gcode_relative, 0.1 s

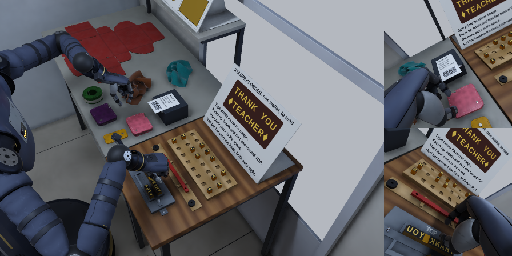R 507 -236 68, 8 1 -100, 99 10 8, 9, tips 15 30 124, 15 64 126, 6 43 67, -10 40 60, -22 40 54. L 483 92 143, 3 -24 -97, -99 -13 0, 11, tips 15 -28 124, 15 -65 125, 6 -44 74, -10 -40 66, -22 -39 59. Camera 346 -934 1061, 26 63 -73, 92 -38 0

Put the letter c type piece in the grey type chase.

T1 G91 G1 X21.0 Y5.9 Z-0.1 A0.0 B-0.3 C0.3 S10.0
T1 M100 (ring) 0.3 0.0 1.7
T1 M100 (little) 0.5 -0.3 1.8
T2 G91 G1 X0.0 Y0.0 Z0.0 A0.0 B0.0 C0.0 S11.2
